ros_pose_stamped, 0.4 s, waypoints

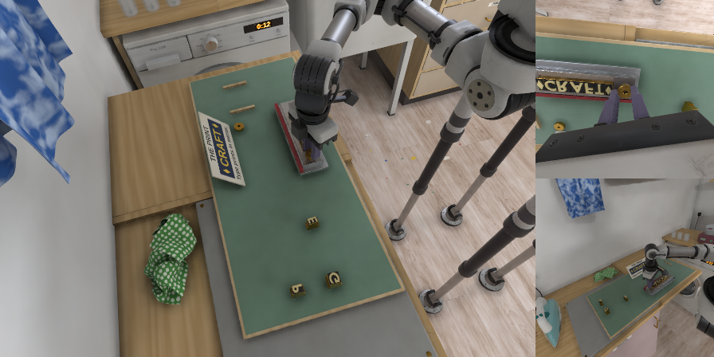R 582 -91 940, 0 0 -100, -31 95 0, 21. Base. Camera 760 387 1624, -7 -53 -84, -96 26 -8
pose: {position: {x: 0.5821, y: -0.0912, z: 0.9399}, orientation: {x: -0.156, y: 0.988, z: 0.001, w: 0.000}}
gripper: {position: 0.0214}
base: {forward: 0.0000, left: 0.0000, turn_left: 0.000}

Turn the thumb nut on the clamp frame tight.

pose: {position: {x: 0.5824, y: -0.0910, z: 0.9358}, orientation: {x: -0.302, y: 0.953, z: 0.001, w: -0.001}}
gripper: {position: 0.0114}
